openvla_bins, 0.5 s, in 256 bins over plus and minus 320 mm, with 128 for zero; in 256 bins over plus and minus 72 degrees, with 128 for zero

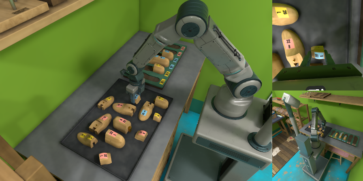R -2 43 1042, 0 71 71, 56 -59 58, 43. Base. Camera 802, 0 -71 -71

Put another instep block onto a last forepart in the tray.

149 127 106 128 125 124 93 128 128 128
